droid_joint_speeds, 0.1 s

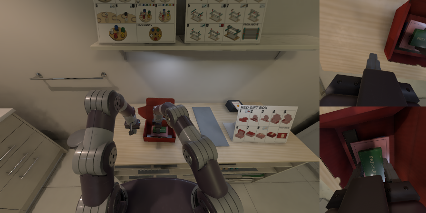R joints -22 57 15 63 0 45 -65, 533 7 54, -1 0 -100, 100 -5 -1, 54. L joints -1 35 9 105 0 27 -1, 470 180 122, 6 0 -100, -4 -100 0, 0. Torso joints 701. Base. Camera 28 0 801, 72 0 -69, -1 -100 0

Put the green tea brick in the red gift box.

[0.00, 0.09, 0.01, -0.07, -0.01, -0.04, 0.00, 0.28, 0.00, 0.01, 0.00, -0.02, 0.00, 0.01, 0.00, 1.00, 0.000, 0.000, 0.000, 0.00]
